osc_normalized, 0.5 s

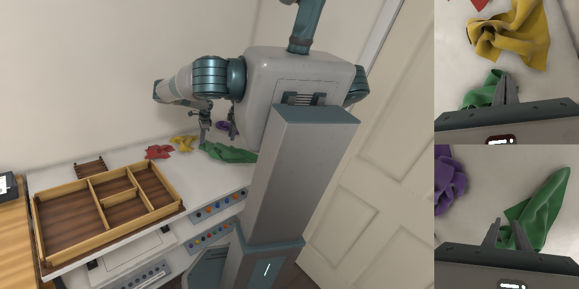R 615 -57 68, -1 0 -100, -100 -1 1, 34. L 633 124 19, 0 -1 -100, 100 0 0, 2. Base. Camera -587 392 855, 79 -24 -56, -21 -97 12

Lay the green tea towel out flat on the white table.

[0.003, 0.002, -0.028, 0.000, 0.000, 0.000, 0.48, 0.000, 0.000, 0.000, 0.000, 0.000, 0.000, 1.00, 0.000, 0.000, 0.000]
